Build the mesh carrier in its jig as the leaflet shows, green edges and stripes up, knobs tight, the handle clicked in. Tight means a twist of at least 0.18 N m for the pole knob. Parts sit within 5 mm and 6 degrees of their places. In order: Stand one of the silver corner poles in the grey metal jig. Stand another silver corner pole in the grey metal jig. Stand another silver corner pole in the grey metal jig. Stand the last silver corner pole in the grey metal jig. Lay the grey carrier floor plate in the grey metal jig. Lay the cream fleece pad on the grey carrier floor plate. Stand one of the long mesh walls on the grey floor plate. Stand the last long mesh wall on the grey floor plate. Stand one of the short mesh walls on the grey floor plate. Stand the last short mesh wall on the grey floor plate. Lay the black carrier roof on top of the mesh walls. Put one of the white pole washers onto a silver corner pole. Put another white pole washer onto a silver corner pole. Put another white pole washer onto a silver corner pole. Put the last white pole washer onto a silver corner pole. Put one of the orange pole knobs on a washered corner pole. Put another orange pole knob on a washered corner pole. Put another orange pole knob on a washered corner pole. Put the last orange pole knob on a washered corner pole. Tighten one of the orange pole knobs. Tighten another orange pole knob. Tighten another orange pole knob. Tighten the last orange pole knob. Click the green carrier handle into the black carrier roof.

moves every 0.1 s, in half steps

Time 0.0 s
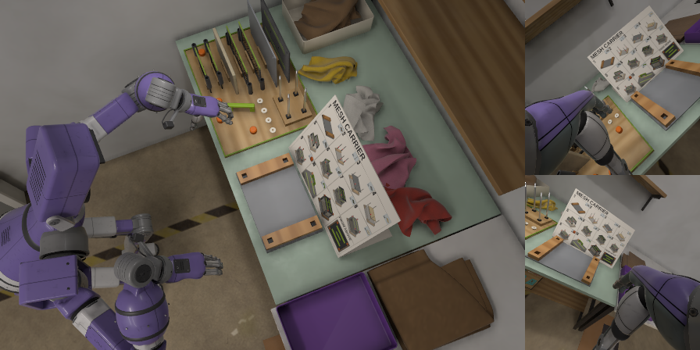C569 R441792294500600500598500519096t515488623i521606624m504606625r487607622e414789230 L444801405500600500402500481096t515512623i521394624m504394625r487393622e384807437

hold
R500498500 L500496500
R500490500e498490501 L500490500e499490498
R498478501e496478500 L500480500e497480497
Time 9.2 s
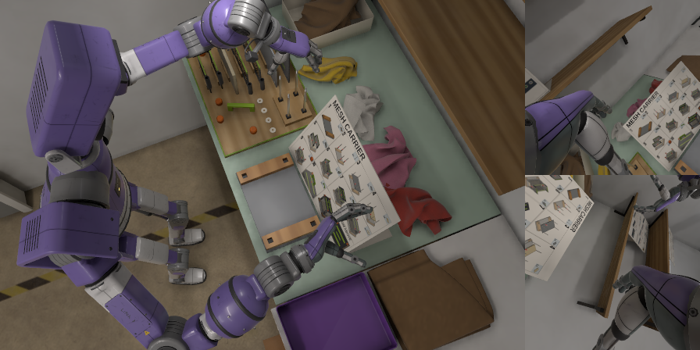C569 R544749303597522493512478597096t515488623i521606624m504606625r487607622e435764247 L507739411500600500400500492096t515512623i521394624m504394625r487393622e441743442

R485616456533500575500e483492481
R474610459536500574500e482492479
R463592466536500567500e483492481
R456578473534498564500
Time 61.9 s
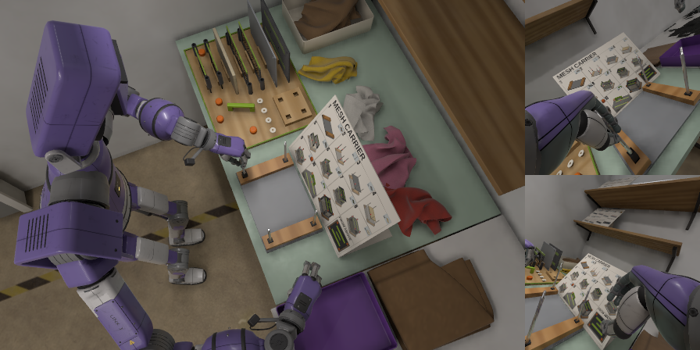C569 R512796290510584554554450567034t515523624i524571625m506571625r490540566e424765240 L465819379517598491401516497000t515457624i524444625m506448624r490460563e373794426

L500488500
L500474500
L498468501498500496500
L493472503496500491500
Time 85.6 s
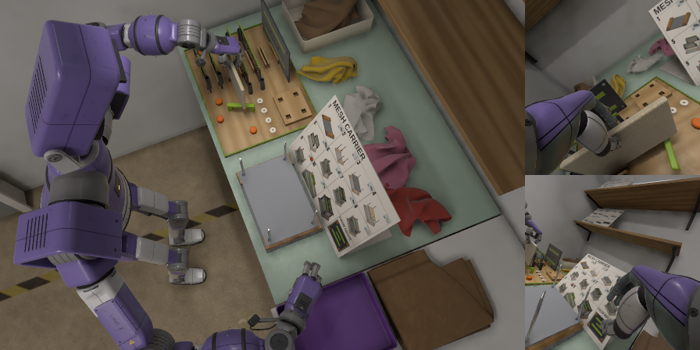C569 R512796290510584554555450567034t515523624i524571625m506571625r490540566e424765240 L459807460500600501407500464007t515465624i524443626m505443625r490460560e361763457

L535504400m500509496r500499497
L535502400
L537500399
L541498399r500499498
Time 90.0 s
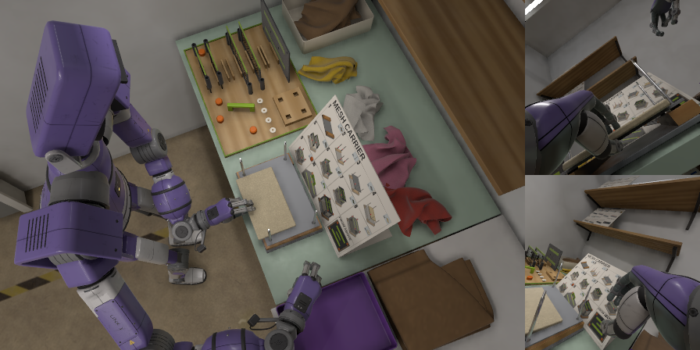C569 R512796290510584554555450567034t515523624i524571625m506571625r490540566e424765240 L471843349583546530457589482019t515471625i524437625m506437625r490458556e397800387

L498500501i500486499m500487500r500501506
L484494494i499491500r500501505
L473488488499500503500i499498500m500498501r500501505
L481482491495500513500i500502501r500501504
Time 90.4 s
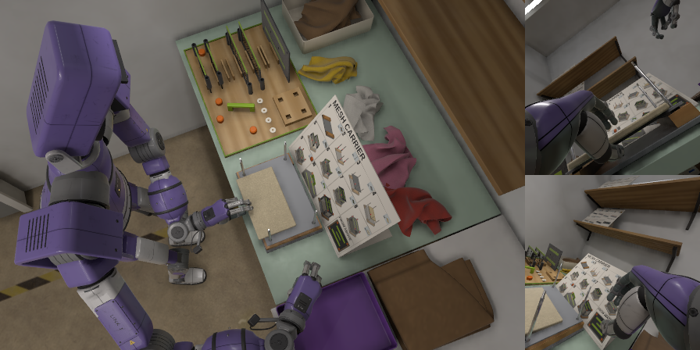C569 R512796290510584554554450567034t515523624i524571625m506571625r490540566e424765240 L468841347582548530455588482036t515478624i523427625m506427625r490459563e395800388

L492480497493498525500r500501503
L503478501491498530500m500501500r500500502
L508480503491500530500r500500501
L516484506493500525500e507498525
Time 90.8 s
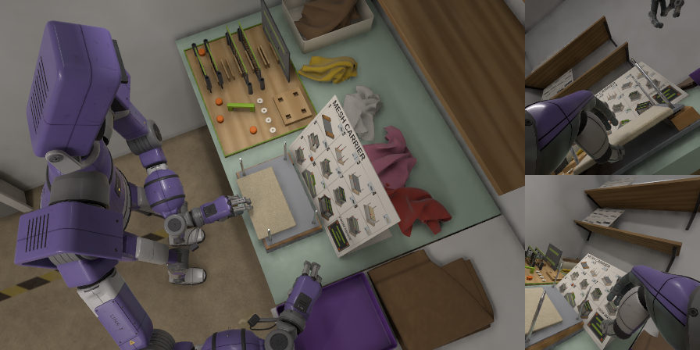C569 R512796290510584554554450567034t515523624i524571625m506571625r490540566e424765240 L468837347569567527438574476035t515478624i524428626m506428626r490460566e392801395

L523488508494500516500
L531494511497500508500
L534498514
L530498513
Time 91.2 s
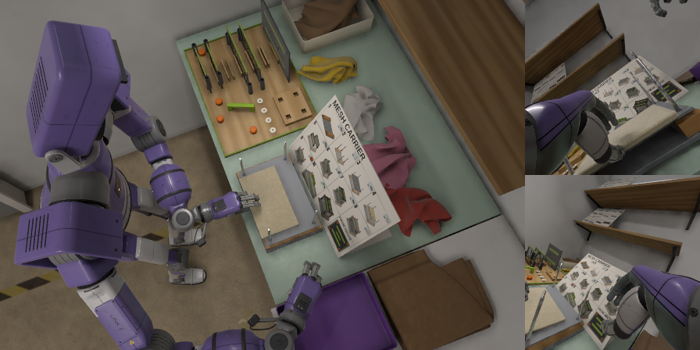C569 R512796290510584554555450567034t515523624i524571625m506571625r490540566e424765240 L474836350565571526434570475035t515478624i524428626m506428626r490460566e396800398

L524500511
L524500509
L524500509
L521500508
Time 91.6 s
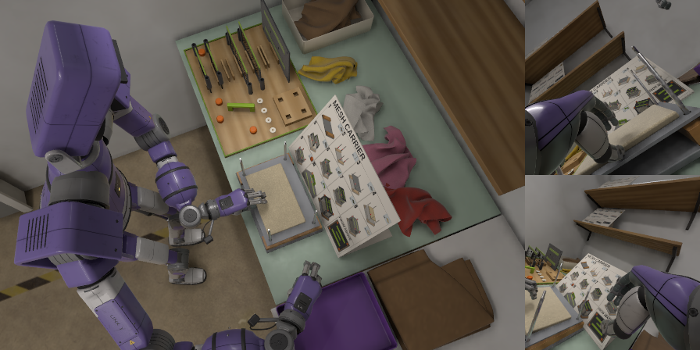C569 R512796290510584554554450567034t515523624i524571625m506571625r490540566e424765240 L480836352566571526434571475035t515478624i524428626m506428626r490460566e398800399

L518500505
L510500502
hold
hold
hold
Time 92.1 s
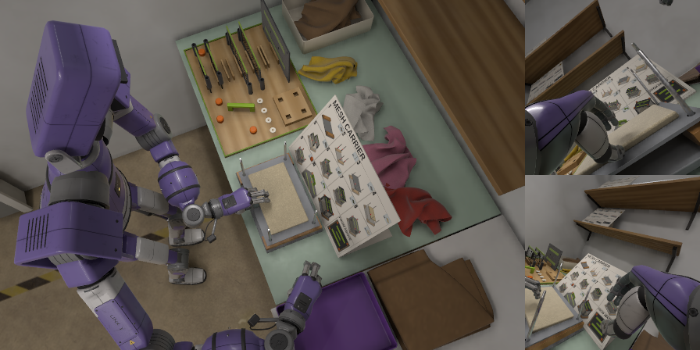C569 R512796290510584554554450567034t515523624i524571625m506571625r490540566e424765240 L481836352566571526434570475035t515478624i524428626m506428626r490460566e399800399

L489482496501498502500
L484460494500496504500
L500434500501488513500e508498494
L523412508503480523500e528494479
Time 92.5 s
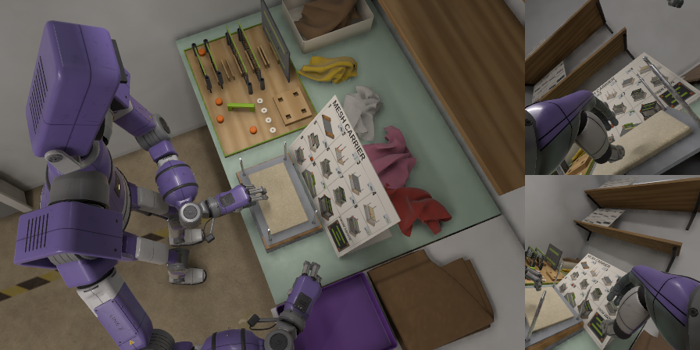C569 R512796290510584554554450567034t515523624i524571625m506571625r490540566e424765240 L480826352559575530431566471035t515478624i524428626m506428626r490460566e399800399

L534396509504478529500e540492461
L534390514505476531500t500497500i500504500m500503500e548488451
L532396528503478532500t500495499i499504499m500503499e557482456
L533404547500482535500t501481495i499511497m500509497r500500498e561476469
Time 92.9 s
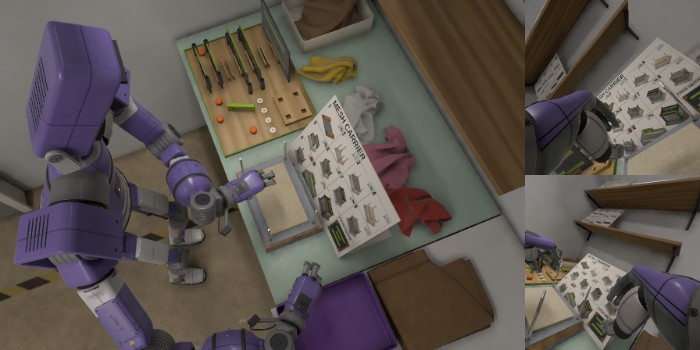C569 R512796290510584554554450567034t515523624i524571625m506571625r490540566e424765240 L487803358534586539423549460028t515475624i523432625m506431625r490460566e409797390

L527436573495490535500t500499500i500502500m500501500r500500501e544482505
L520468596490498533500t501488497i499507498m500506498r500500499e524490540
L513496610487504530500t499508502i500496501m500498501r500500501e505498561
L509508616484506529500m500499501e493498570
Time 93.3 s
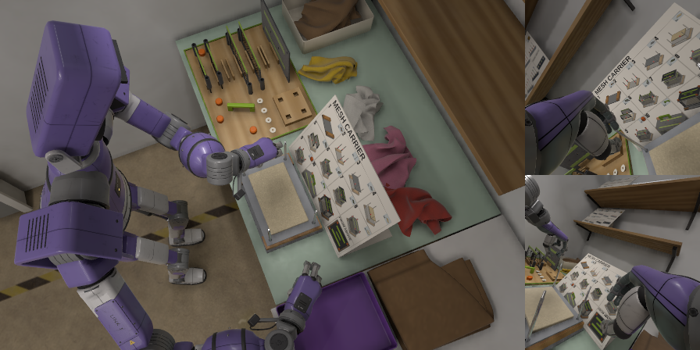C569 R512796290510584554555450567034t515523624i524571625m506571625r490540566e424765240 L490798379511594531413525456018t516468623i523436624m506435624r490460565e415794396

L507514612485508526500t499508502
L510514613485508526500
L508516614485508526500
L502514615484508524500
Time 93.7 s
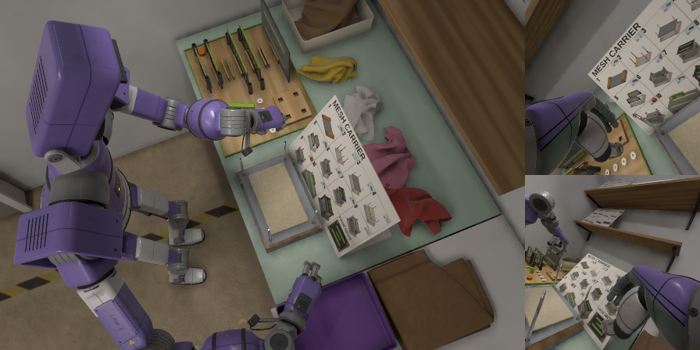C569 R512796290510584554555450567034t515523624i524571625m506571625r490540566e424765240 L491801403494598520408502461026t515474624i523433625m506433625r490460566e414793410

L495512613485506520500
L487512612487506514500
L480516611490504511500
L475520609492502506500
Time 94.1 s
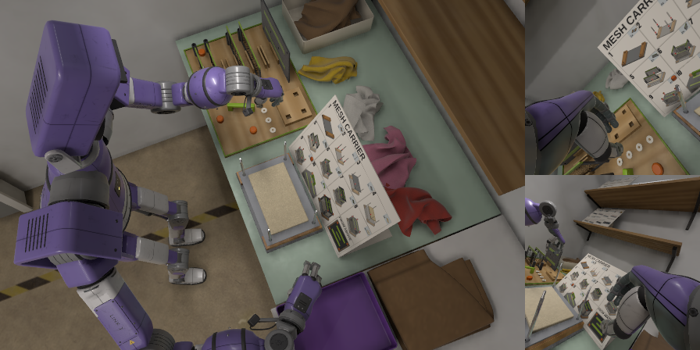C569 R512796290510584554555450567034t515523624i524571625m506571625r490540566e424765240 L487805427484598511407488465026t515474624i523433625m506433625r490460566e409790423

L468520607492502501500
L459518607493502499500
L456516604495500493500
L454518605496498491500
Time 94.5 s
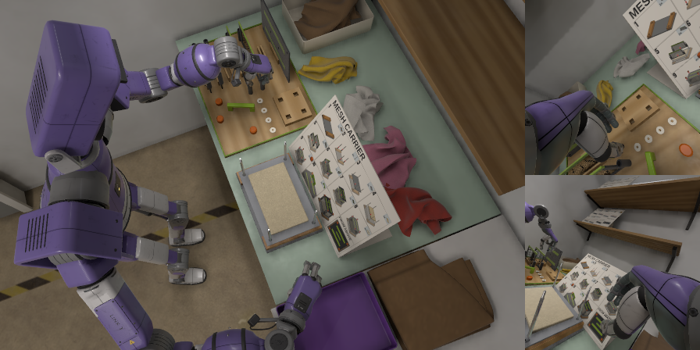C569 R512796290510584554554450567034t515523624i524571625m506571625r490540566e424765240 L478809450486599506407489466026t515474624i523433625m506433625r490460566e397789433

L455518602498498490500
L458516599498498490500
L459516601496498491500
L458518599496498491500
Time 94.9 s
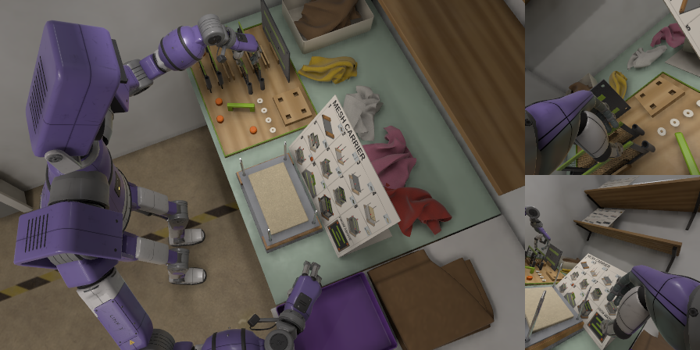C569 R512796290510584554554450567034t515523624i524571625m506571625r490540566e424765240 L469812472493600503406495465026t515474624i523433625m506433625r490460566e384786439

L457516597498498490500
L456516595498498490500
L465512576497498493500
L476508550498500494500
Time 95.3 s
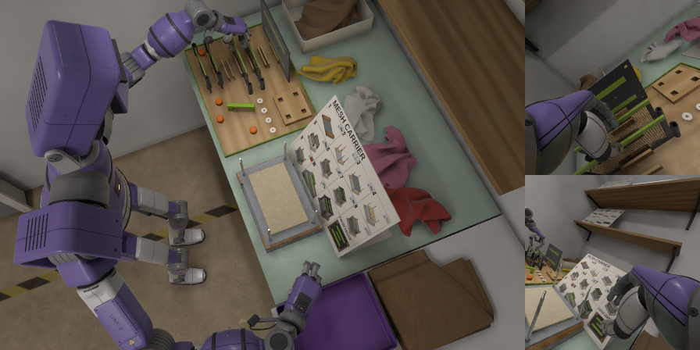C569 R512796290510584554554450567034t515523624i524571625m506571625r490540566e424765240 L461815490500600500407500464026t515474624i523433625m506433625r490460566e379783443

L486504528
hold
hold
hold
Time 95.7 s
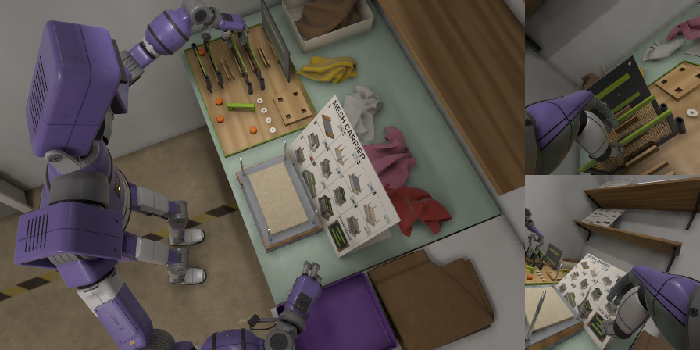C569 R512796290510584554555450567034t515523624i524571625m506571625r490540566e424765240 L460816492501600500406501465026t515474624i523433625m506433625r490460566e378782444

hold
L499518498500498500500t500497500i500502500m500503500
L499534498t500495500i500504500m500505500
L497536497m500504500
